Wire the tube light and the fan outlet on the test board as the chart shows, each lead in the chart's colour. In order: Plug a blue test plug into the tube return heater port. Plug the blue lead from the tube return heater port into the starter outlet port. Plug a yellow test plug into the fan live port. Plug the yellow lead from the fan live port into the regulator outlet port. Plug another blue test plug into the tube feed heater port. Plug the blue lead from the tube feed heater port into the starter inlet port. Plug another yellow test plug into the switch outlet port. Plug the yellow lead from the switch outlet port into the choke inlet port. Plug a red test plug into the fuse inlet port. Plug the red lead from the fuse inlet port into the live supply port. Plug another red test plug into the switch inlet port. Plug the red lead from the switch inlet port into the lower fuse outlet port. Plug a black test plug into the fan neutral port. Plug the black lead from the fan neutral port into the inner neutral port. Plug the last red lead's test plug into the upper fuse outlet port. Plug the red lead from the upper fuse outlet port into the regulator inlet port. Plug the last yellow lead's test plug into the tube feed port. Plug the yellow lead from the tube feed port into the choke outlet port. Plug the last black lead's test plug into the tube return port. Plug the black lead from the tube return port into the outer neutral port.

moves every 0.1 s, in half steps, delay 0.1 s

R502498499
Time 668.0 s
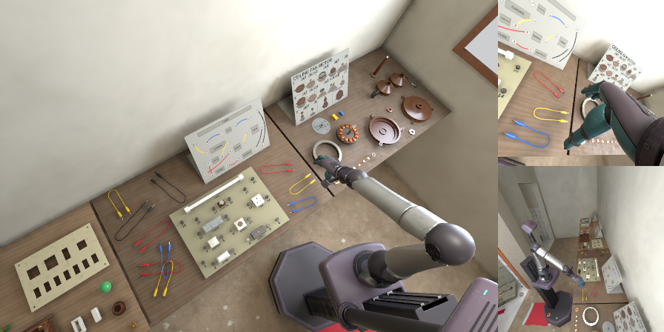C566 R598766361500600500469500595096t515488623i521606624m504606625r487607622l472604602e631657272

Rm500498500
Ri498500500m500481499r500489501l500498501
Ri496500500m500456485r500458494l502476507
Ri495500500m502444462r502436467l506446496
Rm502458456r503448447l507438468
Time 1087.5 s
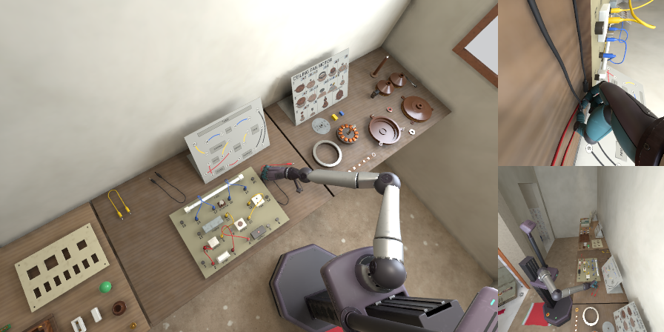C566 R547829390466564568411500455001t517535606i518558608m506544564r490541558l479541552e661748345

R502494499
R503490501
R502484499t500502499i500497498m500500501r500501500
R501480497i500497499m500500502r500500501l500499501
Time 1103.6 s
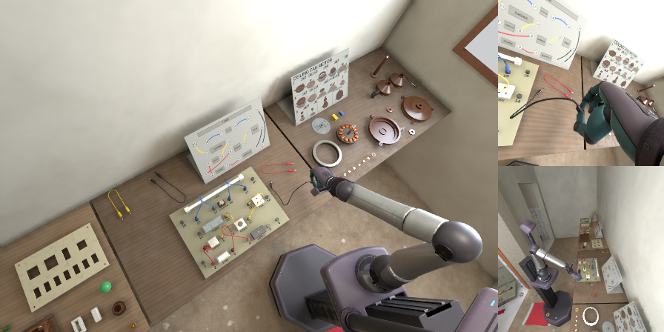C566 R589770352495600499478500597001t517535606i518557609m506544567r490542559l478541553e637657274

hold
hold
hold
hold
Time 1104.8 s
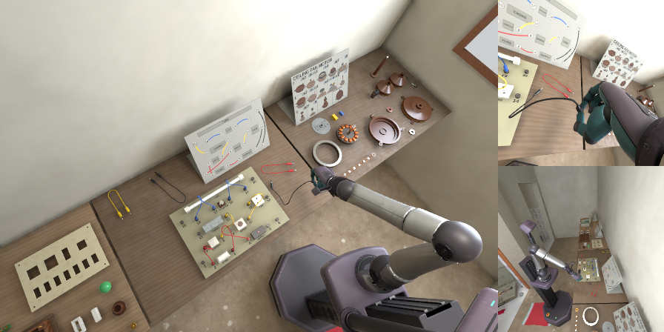C566 R592770354496600499478500597001t518535606i519557608m506544567r490542559l478541553e637657276

R586508574502504495500t500504499
R591506574i501496498
R591504574503504497500t500505498i501495498m500500499l500500499
R592504572501504497500t501506497i501495497m500501498r499501498
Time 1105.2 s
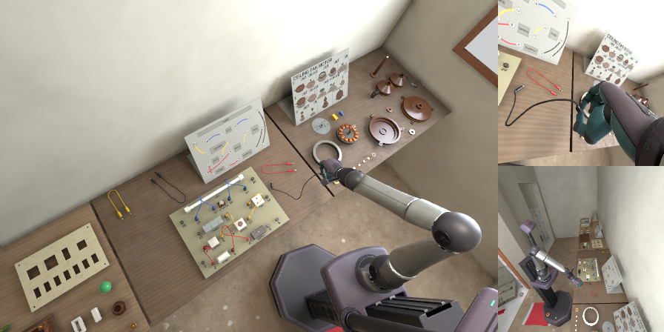C566 R605772366499600500480500598001t518535606i519556608m506544566r490542559l478541553e642659283

R592506574501504497500t501505498i501495498e568520551
R592506574t500504498i500496498l500501499
R594504573502504499500e593532549
R594504573m500499501r500500501l501500500
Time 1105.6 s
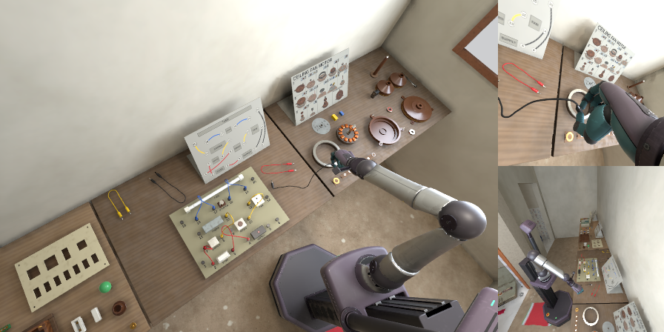C566 R620773379500600500481500598001t518535606i518556608m506545564r489543557l478541552e654663292

R594504573502504499500i501496498
R586506570501504502500
R547514539501504506500
R504524500498504512500
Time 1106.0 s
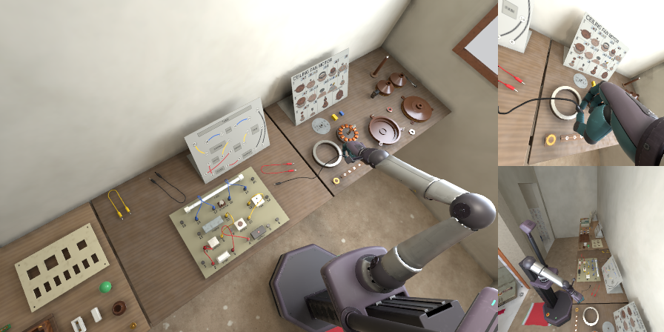C566 R633774389500600500483500599001t517535606i519556608m506544565r490542558l479541552e665668297

R457528462499502518500t501505498
R430528439498500520500t501504498
R414524430497500523500
R409522430495500524500
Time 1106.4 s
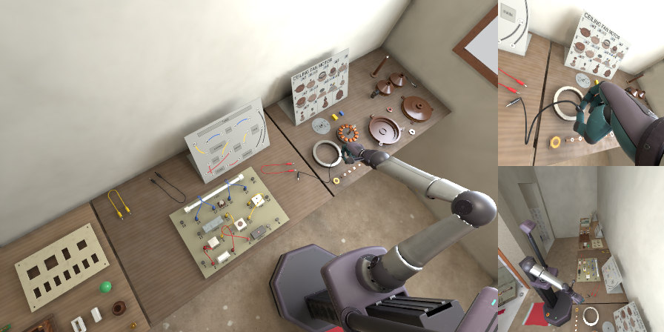C566 R630778387492600499485499599001t518535606i519556608m506544565r490542558l479541552e667669298

R408522433496500526500
R410524436496500526500
R408526437496498526500
R406528438495496524500e442498516
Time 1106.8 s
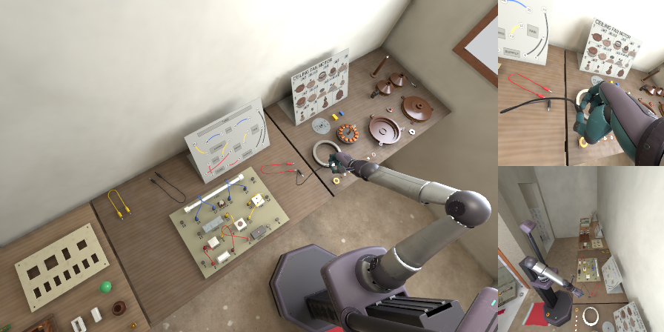C566 R613783375476597497485500599001t518535606i519556608m506544565r490542558l479541552e657666299

R404530443495496524500
R404532448495494524500
R404534450495494524500
R405536451493494525500
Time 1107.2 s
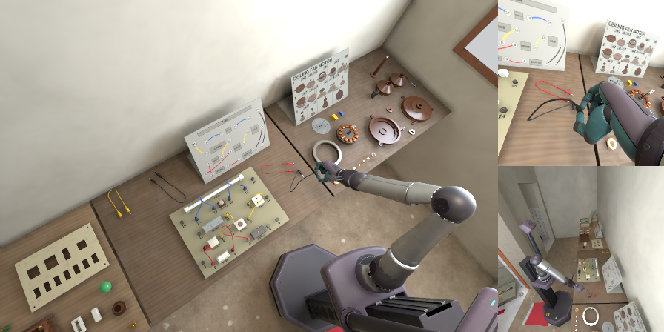C566 R596788366463593493482500598001t518535606i519556608m506544565r490542558l479541552e647667303

R404536454493494525500
R406538458493494525500
R404540458495496524500
R404542463495498524500e429542552
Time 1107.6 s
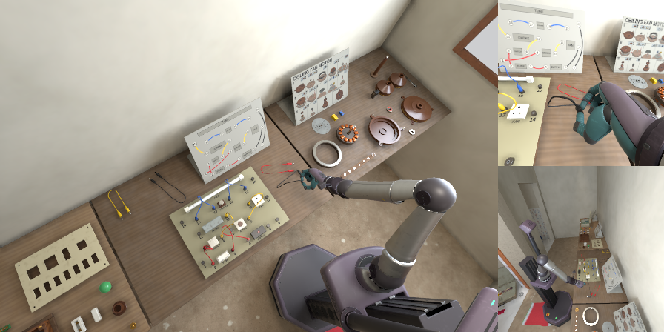C566 R579794358451586488478501598001t518535606i519556608m506544565r490542558l479541552e639672311

R398542470496498526500
R397544479494500527500
R398548485494500527500
R403552487495500524500t500505498
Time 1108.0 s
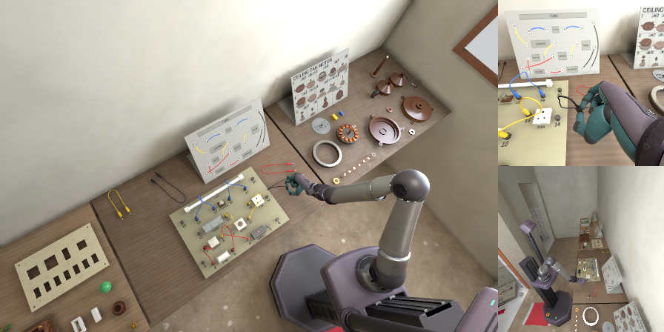C566 R564800354441579486477501597001t518535606i519556608m506544565r490542558l479541552e630679318

R418556487496500517500e441574551
R440560487r500500499
R462554488t500504498m500501499
R480544489
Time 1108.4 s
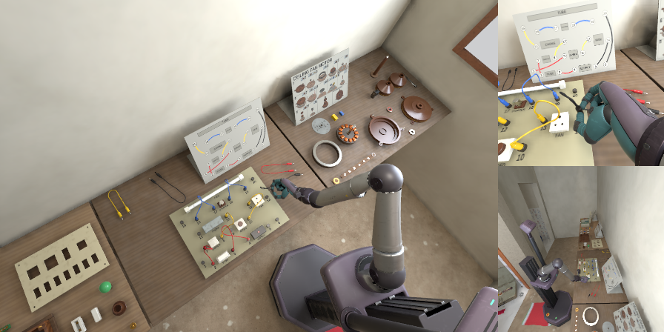C566 R548810352433572483477501597000t518535606i519556608m506544565r490542558l479541552e618693328

R492526492
Rm500500501
hold
hold
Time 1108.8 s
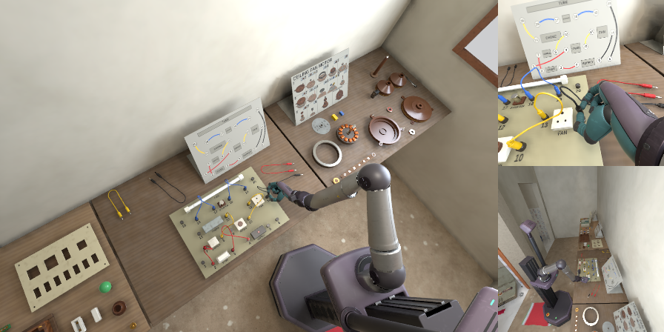C566 R546815351432572483477501597001t517535606i519556608m506545565r490542557l479541552e615696330

hold
hold
hold
hold
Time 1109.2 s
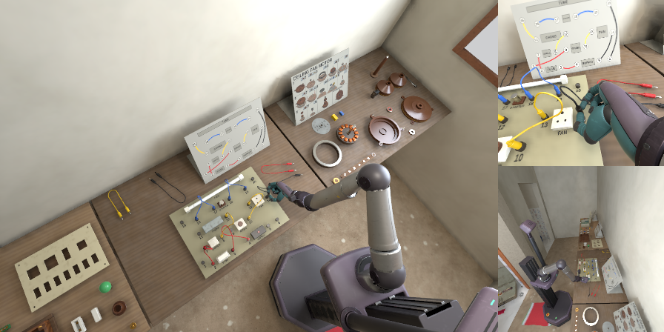C566 R546815351432572483477501597001t517535606i519556608m506545565r490542557l479541552e615696330

hold
hold
hold
hold
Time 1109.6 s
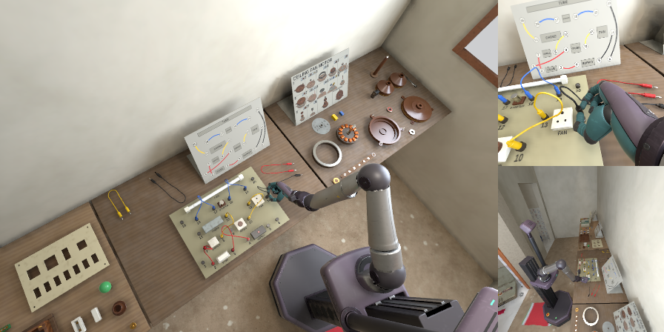C566 R546815351432572483477501597001t517535606i519556608m506545565r490542557l479541552e615696330

hold
hold
hold
R500500500
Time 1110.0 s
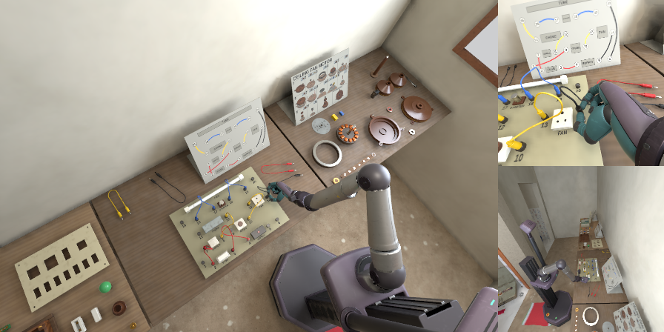C566 R546815351432572483477501597001t517535606i519556608m506545565r490542557l479541552e615696330

R498502501
R496504502
R497504499e502510506
R499506498
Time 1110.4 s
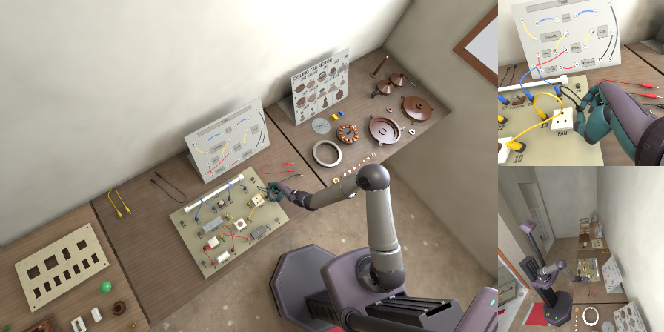C566 R546815351432572483477501597001t517535606i519556608m506545565r490542557l479541552e615697330

R502506499
R502506499
R502506499
R502508499
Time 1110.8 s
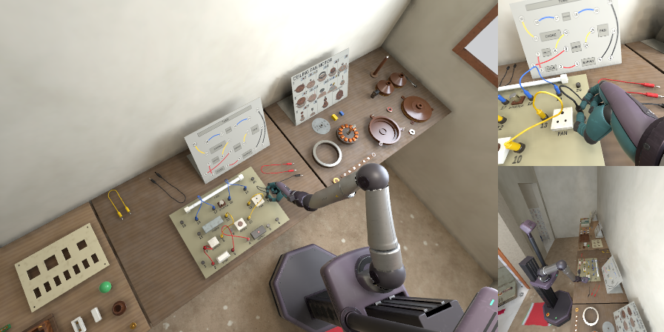C566 R545817351432572483477501597001t517535606i519556608m506545565r490542557l479541552e615698331

R502508499
R502508499
R504506498
R501506497t500505497r500500501
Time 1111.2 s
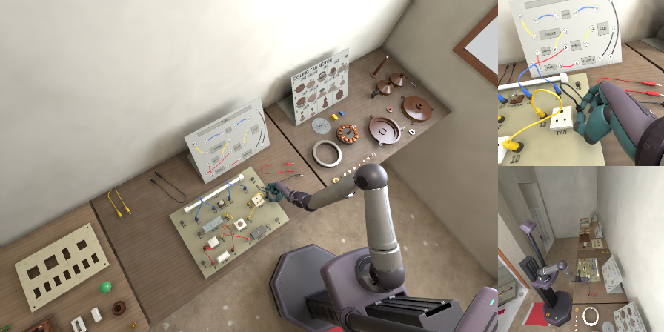C566 R545818351432572483477501597001t518535606i519556608m506545565r490542557l479541552e615699331

R502506499i500497499
hold
R502504499
Rt501506498i501495498m500500499r500501499
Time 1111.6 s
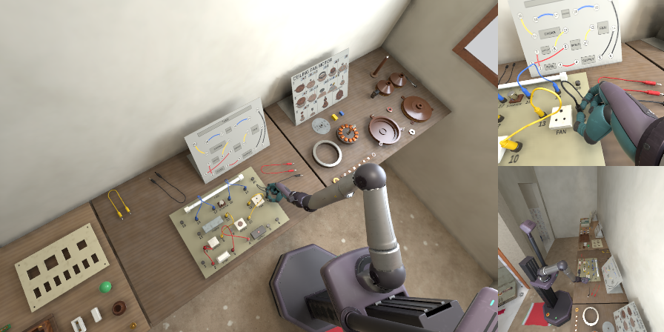C566 R545819351432572484477501597001t518535606i518556608m506545565r490542558l479541552e614700332

Rt501507497i501494497m500500498r500501498l500501499
hold
Rt501508496i502493496
hold
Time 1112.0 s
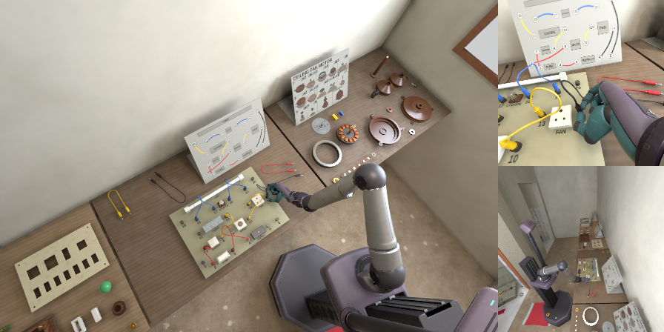C566 R545819351432572484477501597000t518535606i518556608m506545563r490543557l478542551e614700332

Ri501492496
hold
Rt500510495i501491495
Rt501516491i503486491
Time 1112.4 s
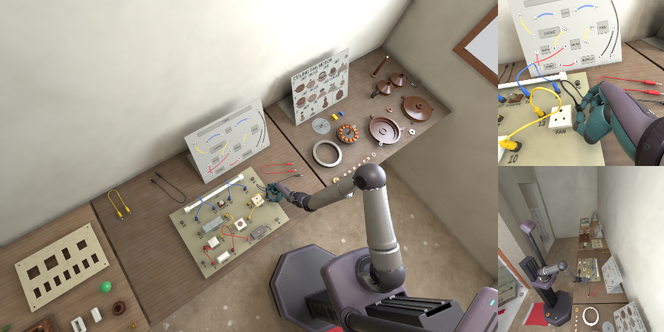C566 R545819351432572484477501597000t518535606i518556608m506545563r490543556l478542551e614700332

R504502498t502519488i504483488
Ri504482488
R504504498
R504506498
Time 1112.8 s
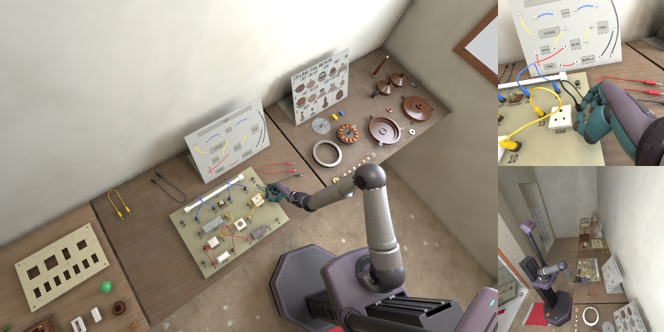C566 R545819351432572484477501597000t518535606i518557608m506545563r490543556l478542551e614700332

R504508498t502519488
R502510499
R502510499
R502510499
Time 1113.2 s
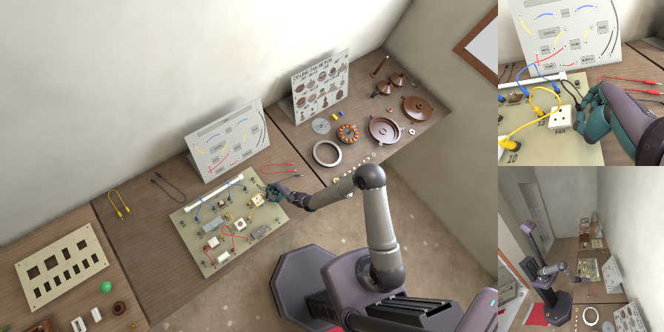C566 R546819351432572484477501597000t519536605i518557609m506545563r490543556l478542551e614701332

R502512499
R501514497
R501514497500500500500
R501514497t500518491i504481487
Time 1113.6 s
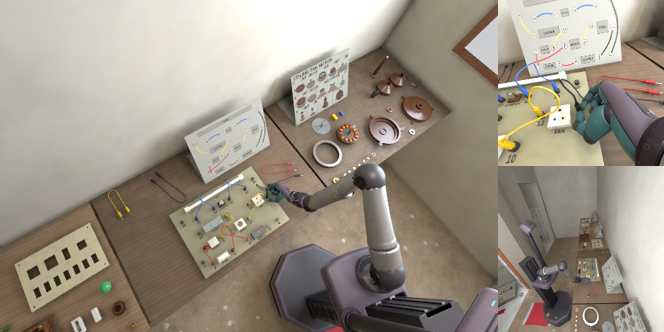C566 R546820351432572484478501597000t520536604i518557609m506545563r490543556l478542551e614702332

R498514496
R498514496
hold
R498516496t500516493i504481486
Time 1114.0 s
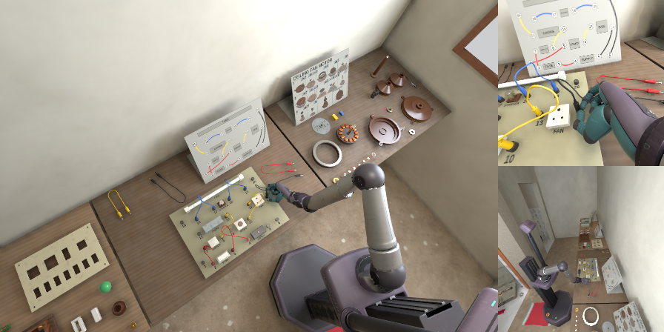C566 R546821351432571484478500597000t519537603i519557609m506545563r490543556l478542551e614702333

hold
R498518496
R497518497
R496516495
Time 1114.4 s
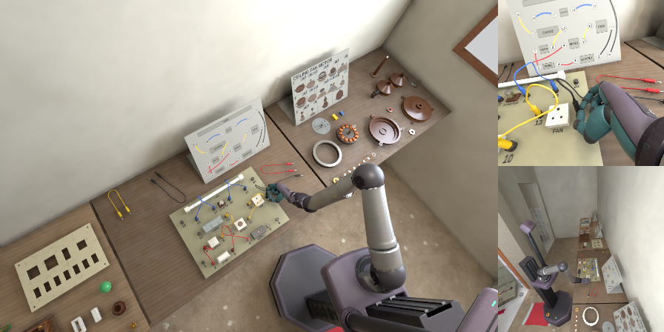C566 R546821351432571484478500597000t519540602i519555608m506545563r490543556l478542551e614704333

Rt502513494i503486491r500500499
Rt502513493
Rt500500504i500500503m500499511r500497510l501497508
Rt500501503i500500502
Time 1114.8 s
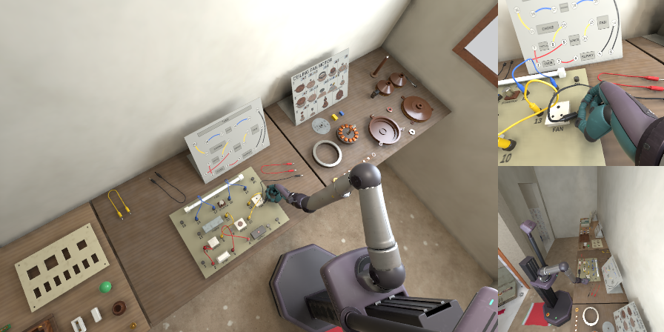C566 R545823351432572484477501597000t518542603i520551606m506545563r490543556l478542551e613704334

hold
Rt500502499i500495497m500500502r500500502
Rt500503498i501494496m500500498r500501498l500500499
Ri501493496m500500497r500500497l500500498
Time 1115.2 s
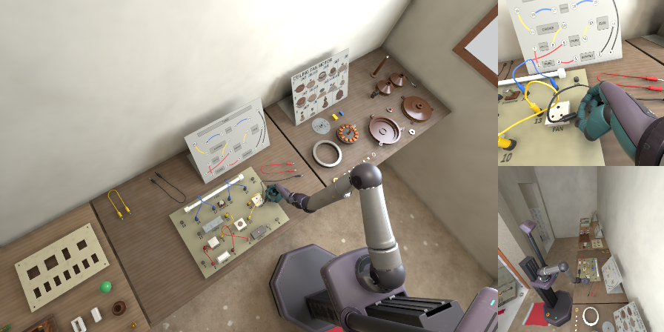C566 R546823351432572484477501597000t518542605i519552608m506543573r490540566l479539559e613704333

Rt501504498m500500497r500500497
Rt501505498i502493496m500500498r500500498l500501498
Ri502492496m500500498r500501498
Rm500500498r500501498l500501498
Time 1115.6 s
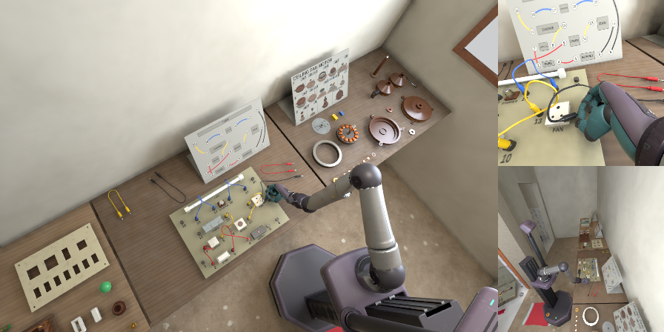C566 R546823351432572484477501597000t518542605i521551608m506544570r490540562l479540557e613704333

Rt500506497i498493495
hold
Rt500508496i496494496m500500499r500500499
Rt501508496i497493496
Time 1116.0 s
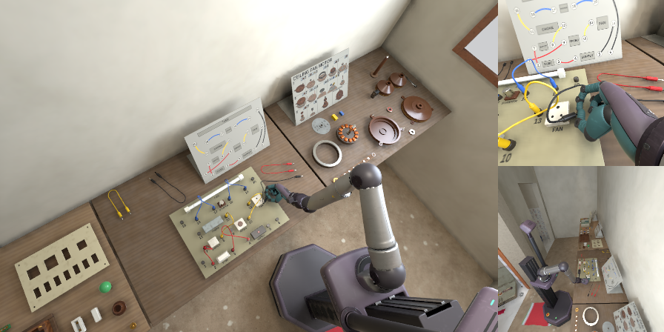C566 R546823351432572484477501597000t518541605i524550607m506544568r490541561l479540555e613704333

Rt501509495i497493495l500500499
Ri498491494m500500499
Rr500501499
Rt502510495
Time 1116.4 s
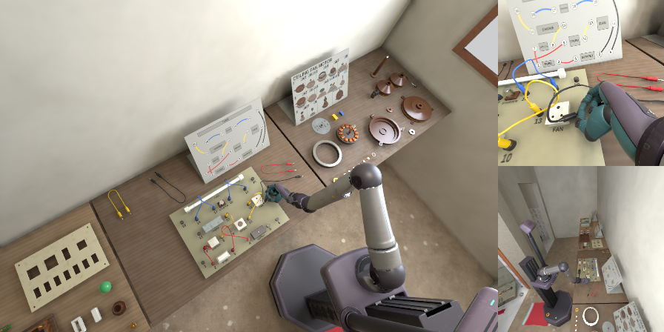C566 R546823351432572484477501597000t517541605i519551608m507544567r490541560l478540554e613704333

Rt502510494i502489493
Rt502511494r500500499
Rt502511493i502488492m500501499l500501499
Rt502512493
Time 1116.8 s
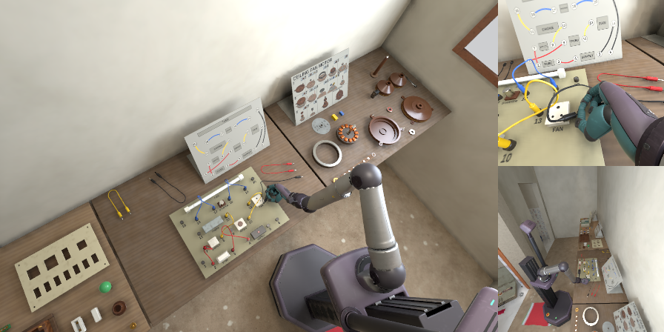C566 R546823351432572484477501597000t517541605i519551608m507544567r490542559l478540554e613704333

Ri503487491
Rt502513492m500500499r500500499
Rt502514492
Rt502514491i503486490m500500499l501500499
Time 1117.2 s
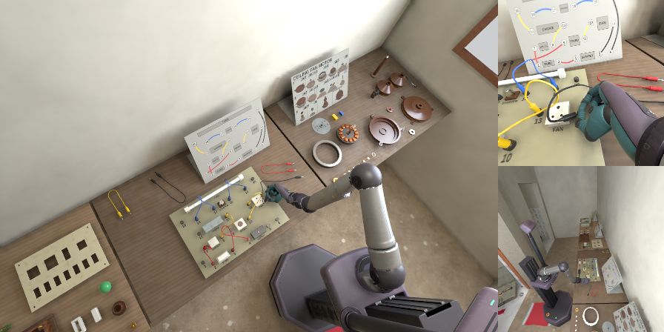C566 R546823351432572484477501597000t517541605i519551608m507544566r490542558l478541553e613704333

Rt503515491m500500499r500501499
Rt503515490i504485489m500500499
Rt503516490m500500499
Rt503516489i504484488r500500499
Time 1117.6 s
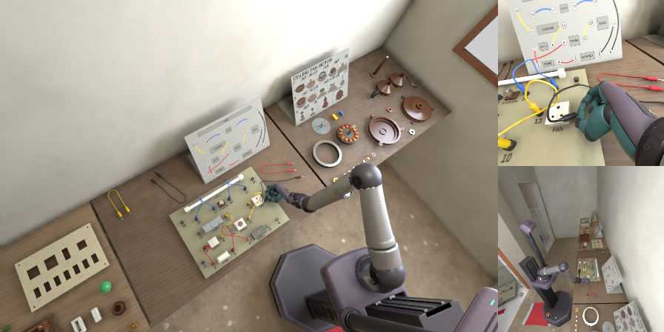C566 R546823351432572484477501597000t517542605i519551607m507544565r490543558l479541552e613704333

Rt503517489m500500499l500501499
Ri504483487
Rr499501499
Rm500501499
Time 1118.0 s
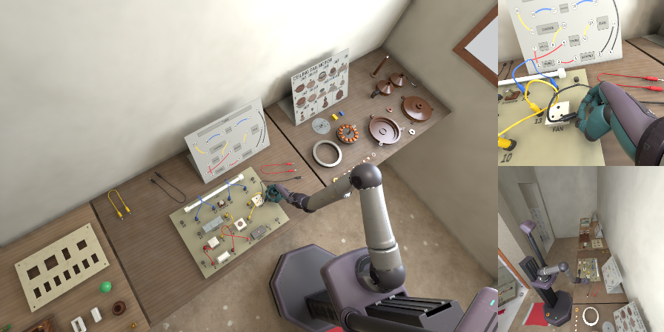C566 R546823351432572484477501597000t517542605i519551607m507544564r490542557l479542551e613704333

hold
hold
hold
hold
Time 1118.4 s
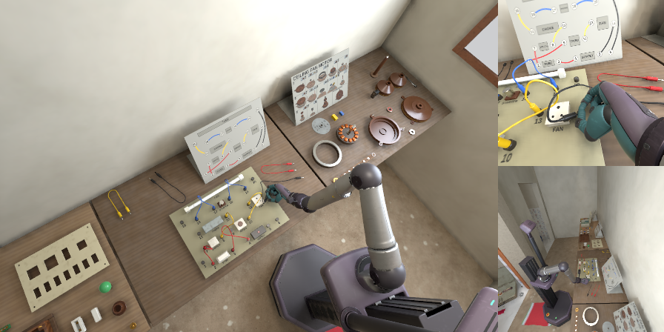C566 R546823351432572484477501597000t517542605i519551607m507545563r490543556l478542551e613704333

hold
hold
hold
hold
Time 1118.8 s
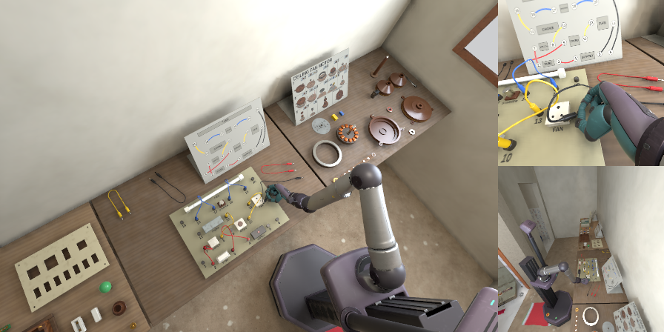C566 R546823351432572484477501597000t517542605i519551607m507545563r490543556l478542551e613704333

hold
hold
hold
hold
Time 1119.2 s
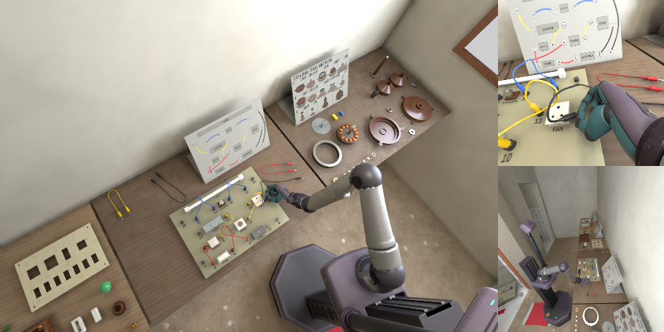C566 R546823351432572484477501597000t517542605i519551607m507545563r490543556l478542551e613704333

hold
hold
hold
hold
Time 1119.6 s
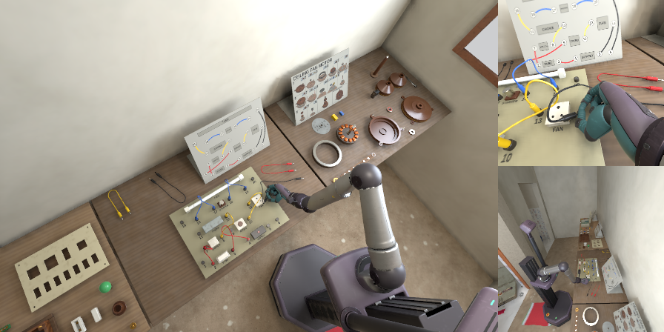C566 R546823351432572484477501597000t517542605i519551607m507545563r490543556l478542551e613704333

hold
hold
hold
hold
